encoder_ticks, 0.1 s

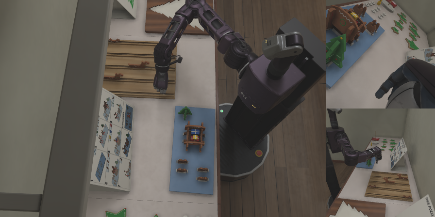R joints 106 102 -116 125 100 -50 -31, 338 -307 129, 0 1 -100, 66 75 1, 9, tips 12 24 104, 13 55 105, 6 36 62, -8 33 56, -18 33 50. Torso joints 655. Base. Camera 727 194 1485, -22 -29 -93, -80 60 0
3252,3206,723,3473,3184,1483,1691,9,12,24,104,13,55,105,6,36,62,-8,33,56,-18,33,50,655,0,0,2048

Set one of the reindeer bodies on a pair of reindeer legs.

3253,3209,726,3483,3177,1481,1700,9,13,24,104,13,55,105,5,36,62,-8,33,56,-18,33,49,655,33,-34,2047
